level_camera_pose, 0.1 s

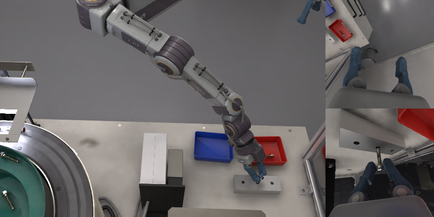R 293 898 432, 44 74 -51, 72 5 69, 15. L 436 589 805, 0 100 0, 69 0 72, 72. Base. Camera 975, 0 80 60, 100 0 0
R573724358544574449572505569015 L609647451500600500569500572072 B500500500

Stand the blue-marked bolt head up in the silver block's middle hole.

R573726358544574449572506569000
